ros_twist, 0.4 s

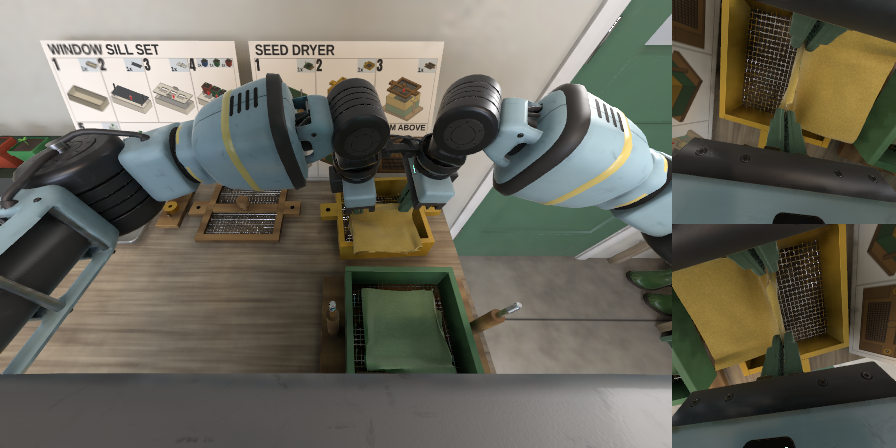R 519 -137 84, 16 11 -98, 98 5 17, 4. L 514 -44 82, 18 -9 -98, -98 -5 -18, 3. Base. Head 0 54. Camera 205 0 447, 59 0 -81, 0 -100 0

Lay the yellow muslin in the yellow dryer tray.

right_twist: {linear: {x: 0.097, y: 0.005, z: -0.060}, angular: {x: -0.01, y: -0.16, z: -0.02}}
right_gripper: {position: 0.005}
left_twist: {linear: {x: 0.094, y: 0.003, z: -0.060}, angular: {x: 0.00, y: -0.17, z: 0.00}}
left_gripper: {position: 0.000}
cmd_vel: {linear: {x: 0.000, y: 0.000}, angular: {z: 0.000}}
head: {pan: 0.00, tilt: 0.00}
